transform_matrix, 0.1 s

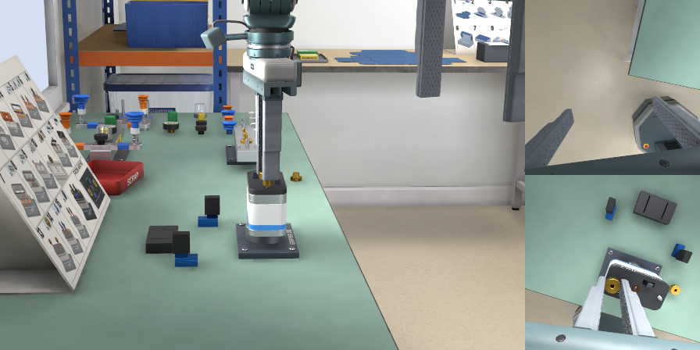R 638 -36 130, 0 0 -100, -16 -99 0, 23. L 622 403 307, 0 0 -100, 0 -100 0, 128. Base. Camera 1125 1062 439, -39 -89 -26, -92 40 1
right matrix: 0.987 -0.164 -0.003 0.638 -0.163 -0.987 0.002 -0.036 -0.004 -0.002 -1.000 0.130; gripper: 0.023
left matrix: 1.000 0.001 -0.002 0.622 0.001 -1.000 -0.002 0.403 -0.002 0.002 -1.000 0.307; gripper: 0.128
base: 0.000 0.000 0.000

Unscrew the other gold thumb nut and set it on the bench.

right matrix: 0.896 0.443 0.004 0.639 0.443 -0.896 0.003 -0.037 0.005 0.000 -1.000 0.129; gripper: 0.019
left matrix: 1.000 0.001 -0.001 0.622 0.001 -1.000 -0.001 0.403 -0.001 0.001 -1.000 0.307
